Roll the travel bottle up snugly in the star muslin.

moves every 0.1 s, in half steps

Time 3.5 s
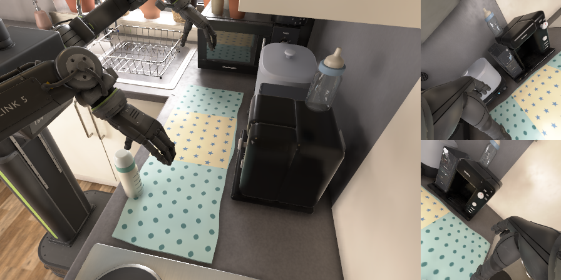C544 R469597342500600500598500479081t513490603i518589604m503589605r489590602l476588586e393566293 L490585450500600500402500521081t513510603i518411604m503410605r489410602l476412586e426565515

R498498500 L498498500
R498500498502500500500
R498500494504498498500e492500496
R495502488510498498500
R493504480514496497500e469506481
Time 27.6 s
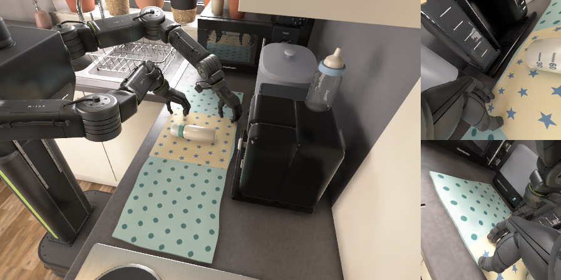C544 R471650447500600500599500514037t513514604i518563605m504563605r489565602l477566592e433597368 L519649437500600500415500553036t512485605i518437605m503436605r490436602l477434592e445585498

L498506500
R500502498 L498506500
Rt500501500
hold
R498502498
Ri500501500m499501501
hold
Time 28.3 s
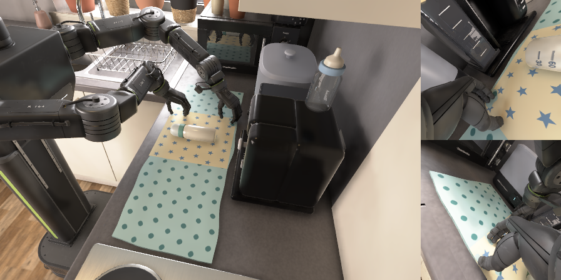C544 R471650447500600500599500514036t513515605i517563605m503563605r489565602l477566592e433597368 L519650437500600500415500553036t512485605i518437605m503436605r490436602l477434592e445586498

Lt501500500i500499500
R500502498t500503500i500498500m500498500r500497500l500498500 Lt500496500i500502500m500503500r500503500l500501500
R504502498t500505500i500496500m500495500r500495500l500496500 L494500502500500498500t500494500i500505500m500505500r500505500l500504500
R508500500i500496500m500495500r500495500l500496500 L490500504498500498500r500505500
R512500501t500505500i500496500m500495500r500495500l500496500 L486502507t500494500i500505500m500505500r500505500l500503500
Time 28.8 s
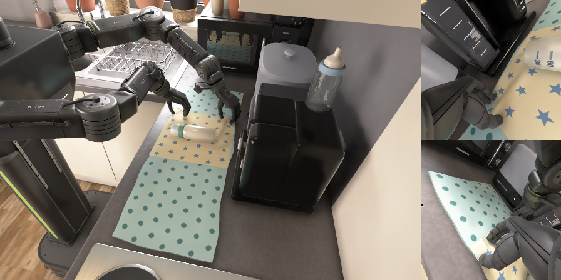C544 R472650447500600500599500514029t513518605i517560605m503559605r489560602l477562592e433597369 L519650438501600500415501553029t513482605i518440605m504440605r490441602l477438592e445586499

R516500501t500505500i500496500m500495500r500495500l500495500 L484502509t500494500i500505500m500505500r500505500l500504500
R516500501t500505500i500496500m500495500r500495500l500495500 L482502507500500498500t500494500i500505500m500505500r500505500l500504500
R516500501t500505500i500496500m500495500r500495500l500495500 L482504507t500494500i500505500m500505500r500505500l500504500
Rt500506499i500496500m500495500r500495500l500495500 Lt500494500i500506500m500506500r500505500l500505500
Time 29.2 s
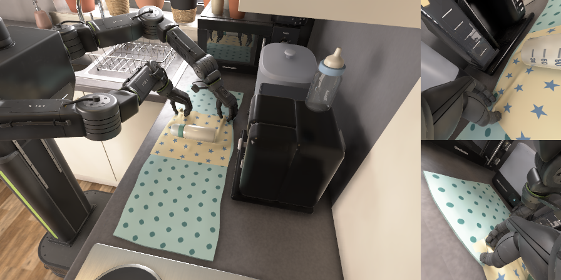C544 R475650447500600500599500514019t513522605i517554605m503553605r489553602l477556592e433597369 L517650439502600499415502553018t513475605i518445606m504445606r490447602l477442592e444586501

Rt500506499i500497500m500495500r500495500l500495500 L490504502t500494500i500506500m500506500r500505500l500505500
Rt500506499i500497500m500495500r500494500l500495500 Lt500493499i500507499m500506499r500505500l500506500
Rt500505500i500497501m500495500r500494500l500494500 Lt500493499i500508499m500507499r500505500l500506500
Rt500504500i500497500m500494499r500494500l500494500 Lt500492499i500508499m500506499r500505500l500506500
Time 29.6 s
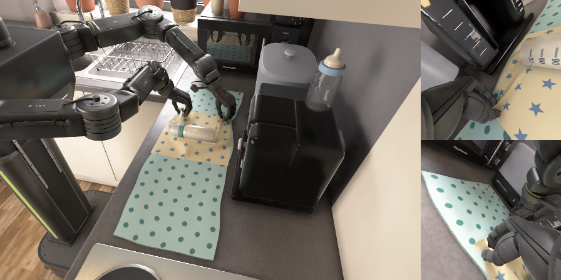C544 R475650447500600500599500514009t513527604i517550605m503549606r489546602l477549592e433597370 L516650439502600499415502553008t513471605i518450606m504452605r490453602l477450592e443586502

Rt500504500i500495500m500494499r501494500l500494500 Li500508499m500505500r500506500l500506500
Rt500505500i500495500m500494500r501494500l500494500 Lt500493499i500508499m500505500r500506500l500506500
Rt500505500i500495500m500495500r500495500l500494500 Lt500493500i500503499m500505500r500506500l500506500
Rt500506500i500494500m500494500 L496504500t500493499m500506499l500506499
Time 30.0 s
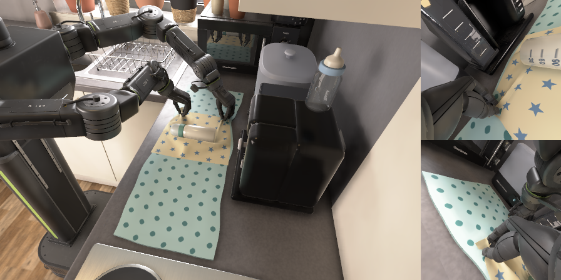C544 R475650447500600500599500514000t513531605i517545606m503543606r489539603l476541592e433597370 L516650439502600499415502553000t513466606i518454606m503456606r489460603l476457592e443586502

Rt500506499i500493498m500494499 Lt500492499m500507499
Rt500507499i500493498 Lt500487496i499509498m500505498
Ri500497499m501497499 Lt502478492i498514496m501507496
Rt501515495i499493497m501495497 Lt503471487i498518493m501509495
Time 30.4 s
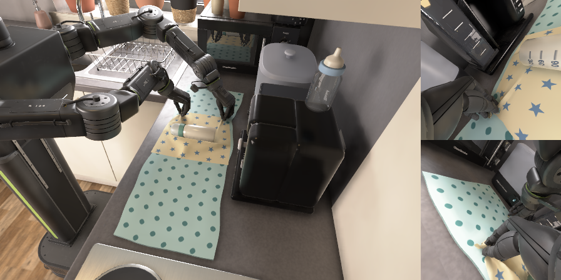C544 R475650447500600500599500514000t512532606i518542605m503541607r489539603l477540592e433597370 L516650439502600499415502553000t513464605i517455606m503457606r489462603l476460591e443586502

Rt502523491i499488495m501492496 Lt503471487
Rt503529487i498485493m501490495
hold
hold
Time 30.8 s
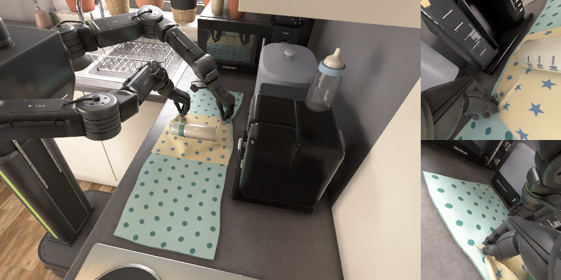C544 R475650447500600500599500514000t512534605i520541605m503540606r489539603l477540592e433597370 L516650439502600499415502553000t512463605i518456606m503457606r489462603l476460591e443586502

hold
hold
Ri496485493
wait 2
R498498498 L498498500
hold
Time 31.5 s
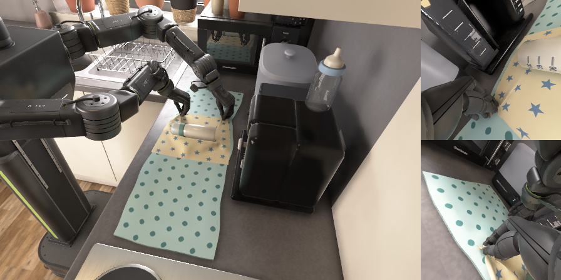C544 R475650447500600500599500514000t512534605i519541605m503540606r489539603l477540592e433597370 L516650439502600499415502553000t511462605i518457606m503457606r489462603l476460591e443586502

hold
hold
hold
R498500498
hold
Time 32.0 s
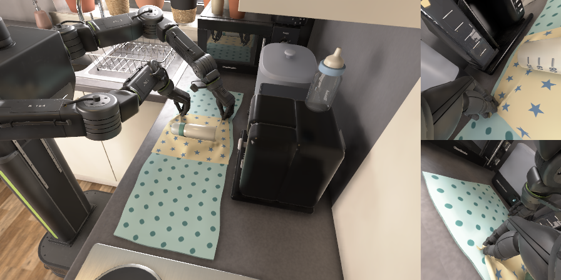C544 R475650447500600500599500514000t512534605i519541605m503540606r489539603l477540592e433597370 L516650439502600499415502553000t511462605i518457606m503457606r489462603l476460591e443586502

hold
hold
hold
hold
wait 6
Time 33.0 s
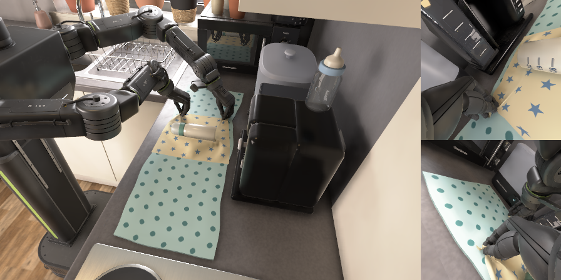C544 R475650447500600500599500514000t512534605i519541605m503540606r489539603l477540592e433597370 L516650439502600499415502553000t511462605i518458606m503456607r489462603l476460591e443586502

hold
hold
hold
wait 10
R498488496 L498488494
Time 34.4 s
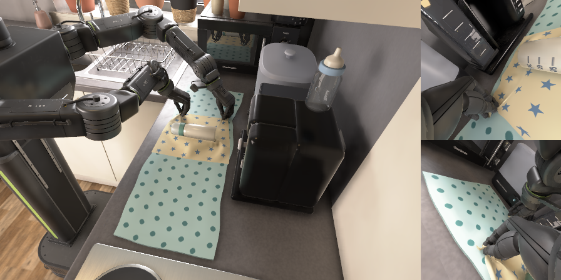C544 R475650447500600500599500514000t512534605i519541605m503540606r489539603l477540592e433597370 L516650439502600499415502553000t511462605i518458606m503456607r489462603l476460591e443586502

R496478492 L498478490
R496470490 L497470488
R494466490 L495466488
R494464490502500500500 L493462488
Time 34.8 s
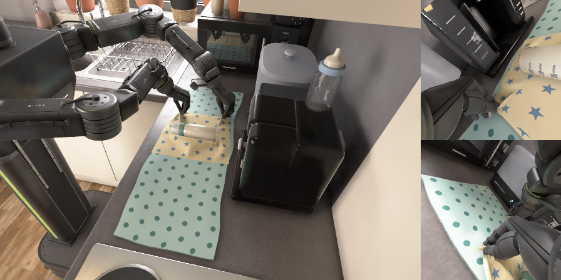C544 R475646446500600500599500514000t512534605i519541605m503540606r489539603l477540592e433595368 L516646438502600499415502553000t510462605i518458605m503456607r489462603l476460591e443584502

R493462488504500500500 L493460488504500498500
R495460482506500500500 L495458484506500498500
R495458478506500498500e507468470 L495456480508500498500
R495458474508500498500e504456466 L495454476508500498500e505484488
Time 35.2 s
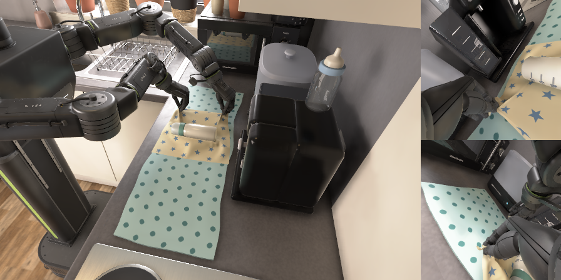C544 R474641444501600503599499514000t512534605i519541605m503540606r489539603l477540592e434593365 L515641436502600501415501553000t510461605i518459605m503456607r489462603l476460591e443582501

R495458472508500498500 L495454474508500498500e509474480
R493462472508500500500 L493460472508500498500
R493466472508500500500 L491466472508500500500
R493472476 L491472474508500500500m501511494
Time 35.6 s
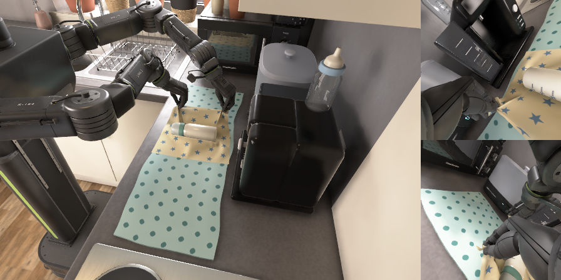C544 R474635440502600507599497514000t512534605i519541605m503540606r489539603l477540592e434587359 L514634433503600505415500553000t510461604i518458605m503455607r489462603l476460591e444578499

R493478482506500500500 L491478480506500500500
R495484488 L493486486
hold
hold
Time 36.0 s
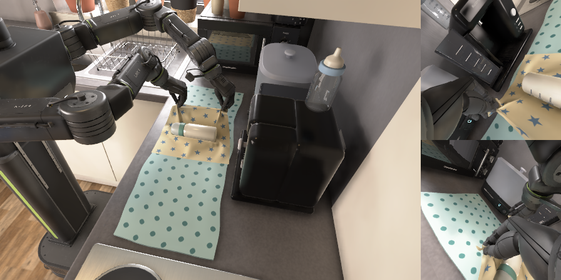C544 R473632438502600509599497514000t512534605i519541605m503540606r489539603l477540592e434586356 L514632430503600508415499553000t509460604i518459605m501456607r489462603l476460591e445576497

hold
hold
hold
hold
hold
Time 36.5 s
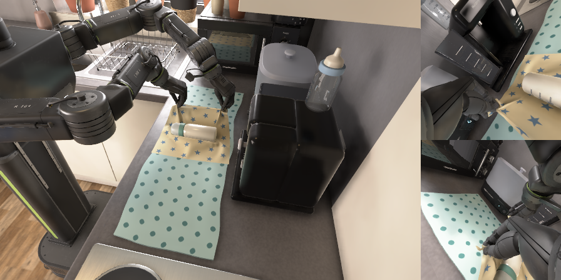C544 R473632438502600509599497514000t512534605i519541605m503540606r489539603l477540592e434586356 L514632430503600508415499553000t509460604i518459605m501456607r489462603l476460591e445576497

hold
hold
hold
hold
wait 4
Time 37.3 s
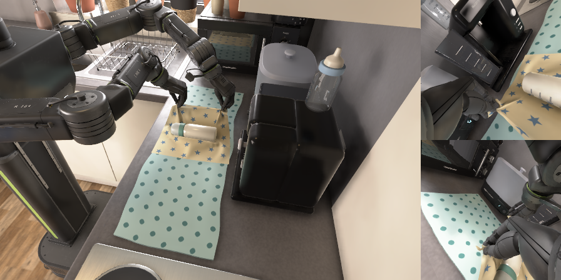C544 R473632438502600509599497514000t512534605i519541605m503540606r489539603l477540592e434586356 L514632430503600508415499553000t509460604i518460605m501455607r489462603l476460591e445576497

hold
hold
hold
hold
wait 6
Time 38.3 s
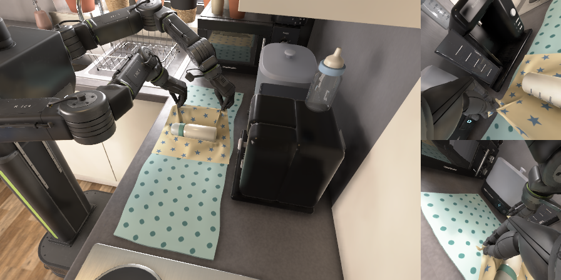C544 R473632438502600509599497514000t512534605i519541605m503540606r489539603l477540592e434586356 L514632430503600508415499553000t509460604i518460605m501455607r489462603l476460591e445576497

hold
hold
hold
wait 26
R496492490506500498500 L496490492506500498500
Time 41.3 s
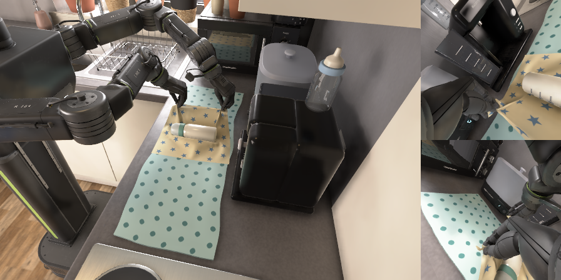C544 R473632438502600509599497514000t512534605i519541605m503540606r489539603l477540592e434586356 L514632430503600508415499553000t509460604i518460605m501455607r489462603l476460591e445576497

R493486482510500496500 L495484484512500497500
R491478474514500495500e498494456 L493478474516500497500
R489476468516500495500e496480452 L490476466516500497500
R488476464516500497500e494470446 L490476460516500495500
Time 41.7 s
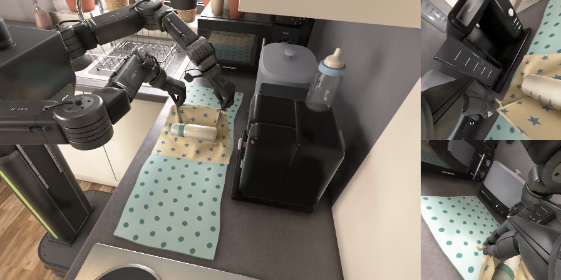C544 R473630436504599515599494514000t512534605i519541605m503540606r489539603l477540592e434585350 L513629428505599514415496553000t509460604i518460605m501455607r489462603l476460591e446574494

R488478462516500497500 L490478460516500495500
R488480458516500497500 L492480456516500495500
R488486454516500497500 L490482454516500497500
R488490451516500499500 L490486450516500497500
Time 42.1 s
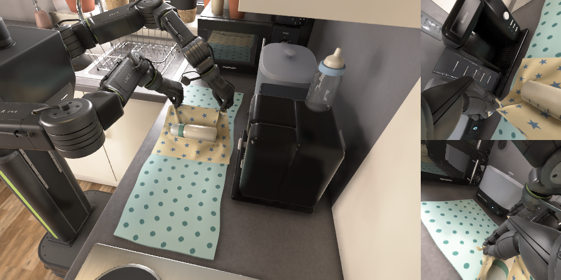C544 R471627430506597523599491513000t512534605i519541605m503540606r489539603l477540592e433583341 L512627422507597522415494552000t509459604i518460605m501455607r489462603l476460591e448571487

R488494449516500497500e485512433 L488490449518500497500
R488498449516500497500 L488494449518500495500
R488500449516500497500 L486498449516500495500
R486508449516500497500 L486504449516500495500
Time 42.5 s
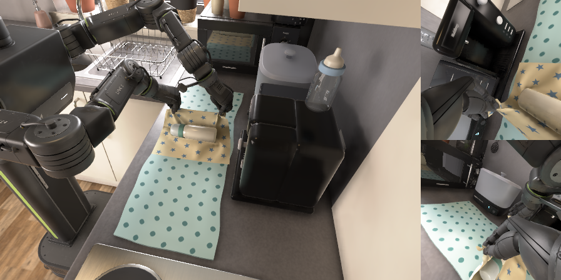C544 R470626423507595531599488512000t511534605i519541605m503540606r489539603l477540592e430585331 L511625415508595531415491551000t509459604i518460605m501455607r489462603l476460591e451568479

R486514449518500497500 L488512449516500495500
R486520449516500497500e471548433 L488518449516500497500
R488528449516500497500 L488524451516500497500e511504429
R490532454516500497500 L488532454516500497500
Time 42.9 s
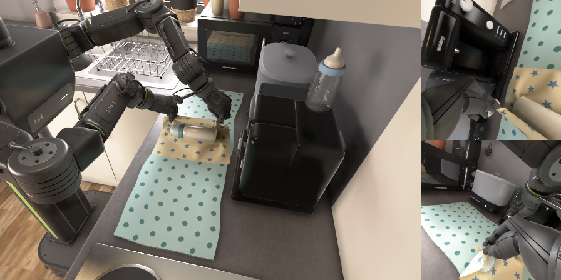C544 R468629415509591540598486511000t511534605i519541605m503540606r489539603l477540592e426591321 L509628407510592539414488550000t509459604i518460605m501455607r489462603l476460591e452568469

R490538460516500497500 L490536462516500495500
R491542468516500497500 L491540468516500495500
R491544478516500497500 L493542476516500495500
R493540486516500497500 L495540484516500495500
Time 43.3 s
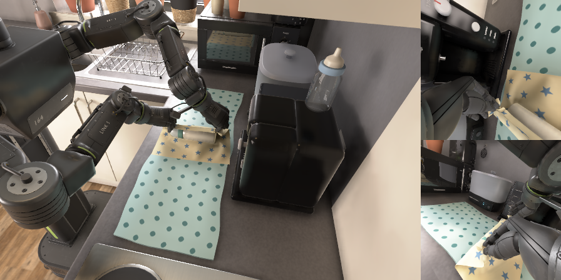C544 R467635410510588547598483510000t511534605i519541605m503540606r489539603l477540592e421599313 L508634402511588546414485549000t509459604i518460605m501455607r489462603l476460591e454570461

R496532494516500497500 L498534490516500495500
R498520496512500497500 L498522496
R498510500
L498504500
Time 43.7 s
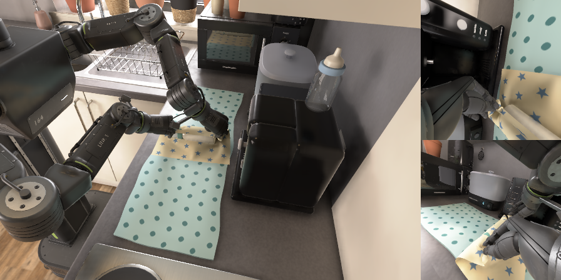C544 R467639409511584553598481509000t511534605i519541605m503540606r489539603l477540592e418605311 L508638401513584552414484548000t509459604i518460605m501455607r489462603l476460591e454572456

L498500500502500500500
hold
hold
hold
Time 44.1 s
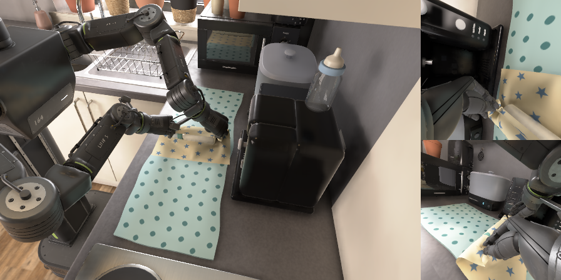C544 R467639409511584553598481508000t511534605i519541605m503540606r489539603l477540592e418605311 L508638401513584553414483548000t509459604i518460605m501455607r489462603l476460591e454572456

hold
L498500504
R498500502
hold
hold
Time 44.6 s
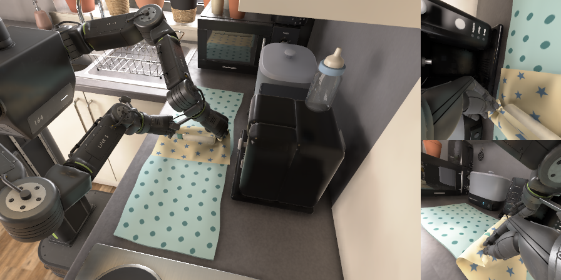C544 R467639410511584553598481508000t511534605i519541605m503540606r489539603l477540592e418605311 L508638401513584553414483548000t509459604i518460605m501455607r489462603l476460591e454572456

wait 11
R496498494502500498500 L498500496502500500500
R495498486504500498500e489498484 L496500490504500500500
R493500478508500498500 L493502482508500498500
R491504472510500498500 L493504476510500498500
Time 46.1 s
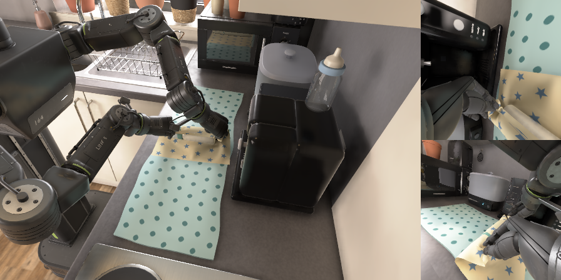C544 R467639408512583555598480508000t511534605i519541605m503540606r489539603l477540592e417605309 L508639400513583554414482548000t509459604i518460605m501455607r489462603l476460591e454573454

R491508470512500497500 L493506472512500497500
R491512470514500497500 L493508472512500497500
R491512472512500497500 L491510474512500497500
R493512476512500499500 L493510478510500498500
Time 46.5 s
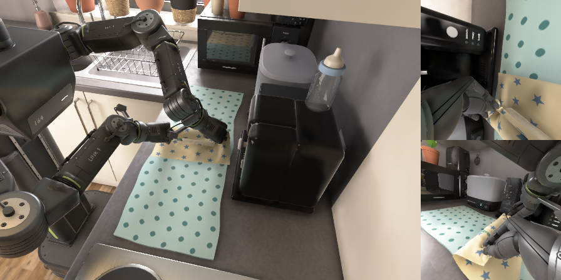C544 R466640404513579560597478507000t511534605i519541605m503540606r489539603l477540592e412608305 L507640396514579559414481546000t509459604i518460605m501455607r489462603l476460591e454574448

R493508482 L495508484508500498500
R496506490506500500500 L495506488506500498500
hold
hold
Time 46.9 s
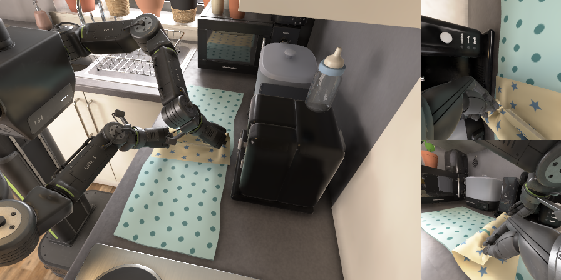C544 R465642401513577563597478506000t511534605i519541605m503540606r489539603l477540592e409610302 L506641394514577562413480545000t509459604i518460605m501455607r489462603l476460591e453575444

hold
R498500500
hold
hold
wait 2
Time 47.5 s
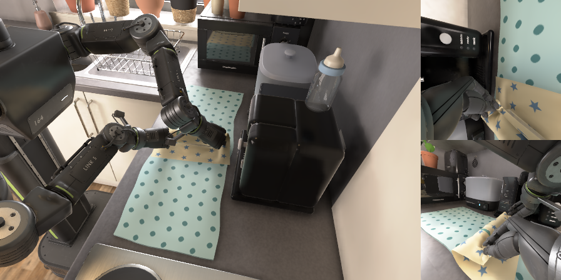C544 R465642401513576563597478506000t511534605i519541605m503540606r489539603l477540592e409610302 L506641394515577562413480545000t509459604i518460605m501455607r489462603l476460591e453575444

L502500500t506477489m503511495
L506500498t505487494i499505497m502505496r499495500l499495501
L508502494t504506500i500491502m501494499r499488501l499487501
L508500494t503520501i501484501m501487500r500482500l500482501e497504482
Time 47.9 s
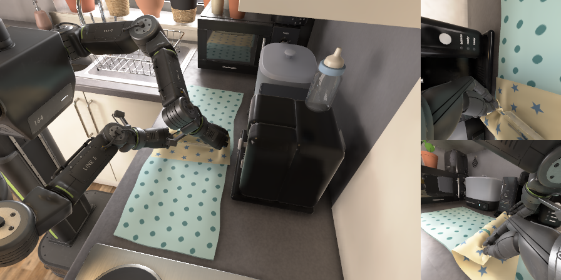C544 R465642401513576563597478506000t511534605i519541605m503540606r489539603l477540592e409610302 L507641393515577562413480545000t509460603i518457605m502451607r489454603l475452592e453576443

L510502494t504523501i500482500m502488498r500488500l501486500
L508502496t503520500i500484499r501492499l501492499
Lt500508500i500494500m500497499r501495499l501496499
L502500500t500501500i500499500
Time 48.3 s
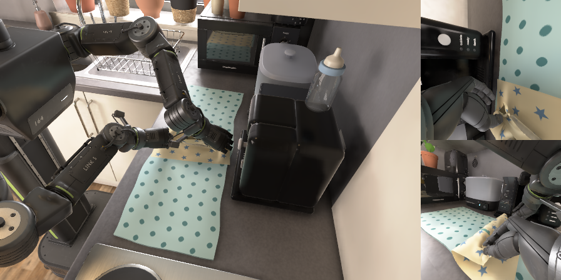C544 R465642401513576563597478506000t511534605i519541605m503540606r489539603l477540592e409610302 L509642392515577562413480545029t513482604i518440605m504441605r490442602l476440592e453576441

Li500502500r500498500
Lt500498500
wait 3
R494500500t504524489i498488494m501493496r500501500l500502500 L496496494
R488502499t502510495i499500499m500503498r500507500l499507501 L495494488
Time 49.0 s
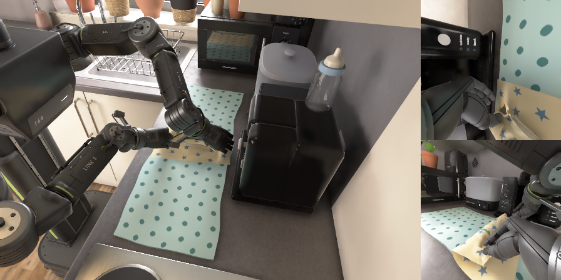C544 R465642401513576563597478506000t511534605i518541605m503540606r489539603l477540592e409611302 L509642392515577562413480545026t513480604i518441605m503441605r490441602l477439592e453577441

R484502499t502493499i500512500m500512499r500515500l498515501 L493490482
R482502499t502487500i501515500m500515500r500515500l500519500 L493484480
R486502499t502484501i500515500m500514500r501509499l501512499 L493474484496500500500
R488500499t500491500i500507500m500508500r500507500 L496462490494500502500
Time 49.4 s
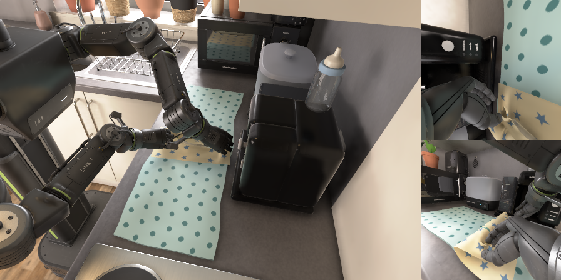C544 R463642401514576563597478506020t513524605i518556605m503555606r489554602l476558592e408611301 L508640389515577562413480546026t513480604i518441605m503441605r490441602l477439592e452576438

R490500494t500497500m500503500l501501499 L494452498488500503500
R491496488 L490444502484500503500
R493492480r500501500 L488442503482502503500
R495486474e483478479 L488442505480500503500
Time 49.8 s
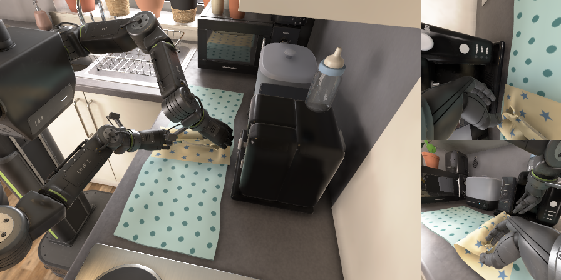C544 R462642399514576563597478506025t513520605i518558605m503558606r489558602l477559592e406611300 L507633388514581557414482547026t513480604i518441605m503441605r490441602l477439592e452572442

R495482472 L490446506480500505500
R497478470 L493452512480500505500
R499476470 L495456522480500505500
R501472472 L495460530480500503500e498476554
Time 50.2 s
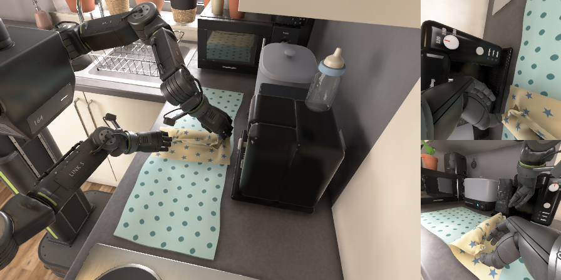C544 R462639394514576563597478506025t513521605i518558605m503558606r489558602l477559592e403607296 L506625389512587548414485549026t513480604i518441605m503441605r490441602l477439592e452568449

R501470476 L498464536480500503500e494470554
R501468480 L498468538482500503500e492466552
R501470484 L498476534484500505500
R499474488 L497480526488500505500
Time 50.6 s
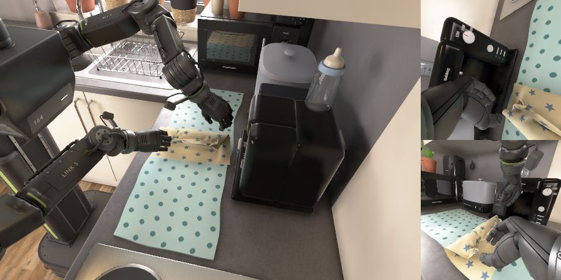C544 R462635391513576563597478506025t513521605i518558605m503558606r489558602l477559592e401603294 L506620394511591539414488550026t513480604i518441605m503441605r490441602l477439592e452563458

R500482492 L497488518492500502500
L498492510
hold
hold
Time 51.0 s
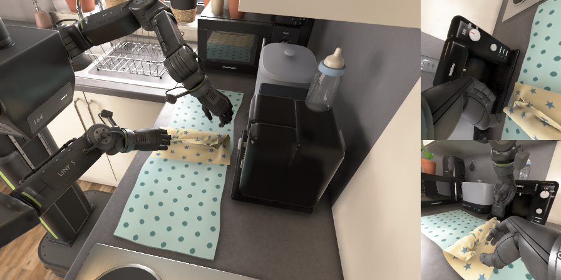C544 R462633390513576563597478506025t513521605i518558605m503558606r489558602l477559592e400601293 L506619396510593536415489551026t513480604i518441605m503441605r490441602l477439592e451563461

hold
hold
Rt512505500i501509501m500504501r500501500
Rt532520494i502528498m500521503r499510502l499504500
Rt541537481i503548487m500548497r498527501l495517498
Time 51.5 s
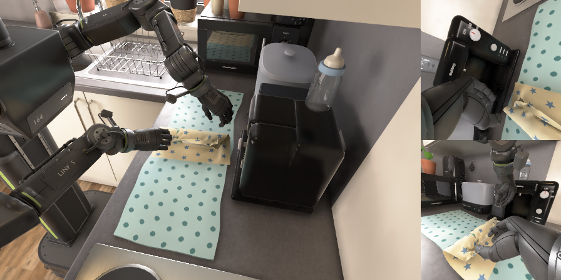C544 R462633390513576563597478506031t536532603i519578605m503573609r489565604l476562592e400601293 L506619396510593536415489551026t513480604i518441605m503441605r490441602l477439592e451563461

Rt529548468i503546480m500557485r497550488l492530491
Rt502549463i503530482m501544479r497547482l492534483
Ri502514489m501520486l494525483
Rt492513490i501504496m501507494l498508494
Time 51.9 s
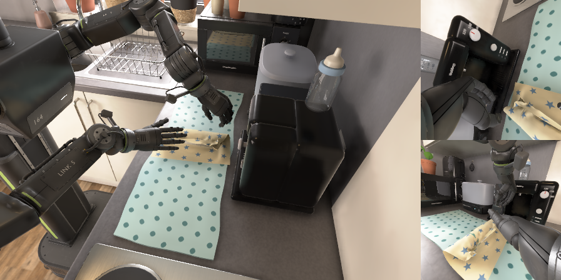C544 R462633390513576563597478506024t551585563i522618585m504625590r485616588l467600575e400601293 L506619396510593536415489551026t513480604i518441605m503441605r490441602l477439592e451563461

Rt499499501i497492507m500498502r500504495l500502498
Rt498488508i492467520m499462516r501483510l501494505
Rt490477511i493440521m500424503r503441511l504469512
Rt479467506i496436510m502422470r506421483l511441498
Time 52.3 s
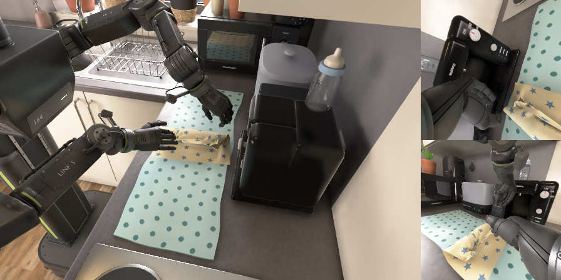C544 R462633390513576563597478506000t543569574i514572608m503564601r487575600l472578586e400601293 L506619396510593536415489551026t513480604i518441605m503441605r490441602l477439592e451563461

Rt473465496i500455500m502454461r505440460l512443471
Rt480475494i500482497r503476461l503468465
Rt489487497i500495499m500498492l504493477
Rt495497498m500499495r500500494l503500495
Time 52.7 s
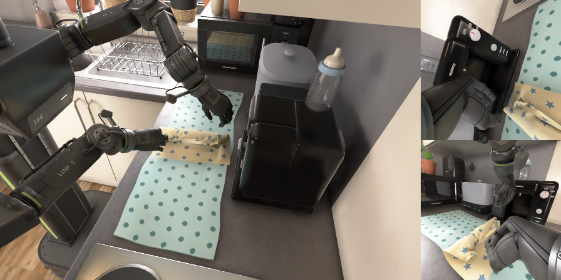C544 R462633390513576563597478506000t520540569i514543605m505537566r491533557l480532552e400601293 L506619396510593536415489551026t513480604i518441605m503441605r490441602l477439592e451563461

Rt498497498m500500496l502500497
Rt499499499i500498499m500500497l501500498 Lt512496500i500490501m500496501r500499500
Rt499498499i500497499 Lt533479493i502470497m500481503r499489502l499496500
Lt542462481i503454488m500455498r498467499l496486498
